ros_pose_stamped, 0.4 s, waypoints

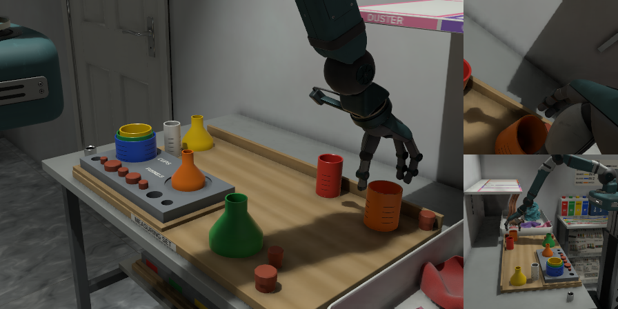R 677 -139 110, -1 0 -100, 97 -24 -1, 78, tips 15 0 124, 21 93 126, 4 94 125. Base. Camera -62 -587 477, 61 71 -37, 76 -65 1
pose: {position: {x: 0.6774, y: -0.1392, z: 0.1096}, orientation: {x: -0.788, y: -0.616, z: 0.003, w: 0.002}}
gripper: {position: 0.0780}
thumb: {thumb_x: 0.0149, thumb_y: 0.0004, thumb_z: 0.1244}
index: {index_x: 0.0213, index_y: 0.0932, index_z: 0.1256}
middle: {middle_x: 0.0037, middle_y: 0.0935, middle_z: 0.1254}
base: {forward: 0.0000, left: 0.0000, turn_left: 0.000}

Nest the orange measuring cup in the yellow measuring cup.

pose: {position: {x: 0.6786, y: -0.1421, z: 0.0912}, orientation: {x: -0.790, y: -0.613, z: 0.003, w: 0.002}}
gripper: {position: 0.0782}
thumb: {thumb_x: 0.0150, thumb_y: 0.0000, thumb_z: 0.1244}
index: {index_x: 0.0213, index_y: 0.0931, index_z: 0.1257}
middle: {middle_x: 0.0037, middle_y: 0.0933, middle_z: 0.1254}
base: {forward: 0.0002, left: 0.0000, turn_left: 0.000}
